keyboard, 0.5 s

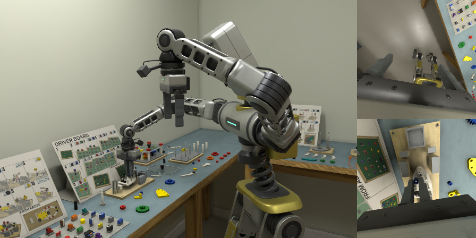R -255 557 1539, 0 100 0, 91 0 -43, 12. L -18 167 887, 0 100 0, -28 0 96, 110. Base. Camera 629, 0 19 98, 100 2 0

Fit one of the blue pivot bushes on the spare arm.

R> f12 x12
